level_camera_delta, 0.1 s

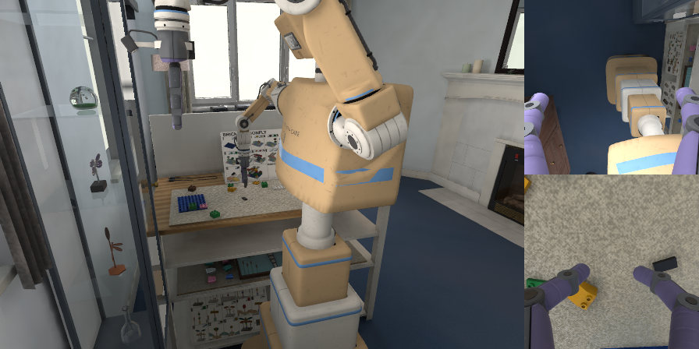R -93 574 1402, -1 100 0, 20 0 -98, 44, tips 0 -31 146, 0 30 146. L -164 95 581, -4 100 -1, -24 0 97, 126, tips 0 75 146, 0 -74 147. Base. Camera 641, 0 35 94, 100 1 0

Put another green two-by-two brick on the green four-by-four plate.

R543502534500502500501t500500500i500500500 L500500499500500500500 B500500500
